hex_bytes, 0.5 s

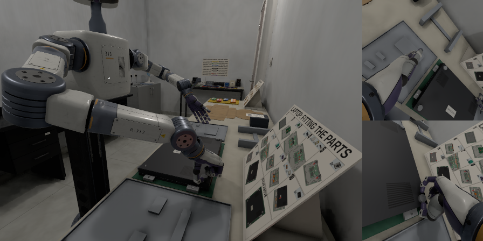R 90 362 500, 2 100 1, 85 -3 52, 12, tips 9 28 107, 28 65 108, 6 45 69, -10 42 62, -22 41 56. L 105 270 966, 1 50 -86, -70 -61 -37, 30, tips 56 -104 74, 27 -143 97, 4 -154 102, -18 -145 97, -40 -123 85. Base. Camera 380, 1 30 95, 100 -3 0

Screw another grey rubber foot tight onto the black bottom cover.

800800800800800800FFF8618687E77AB78A7D7800800800800800800800800800800800800800800800B15800800800800800800800800800800800800800800800800800800
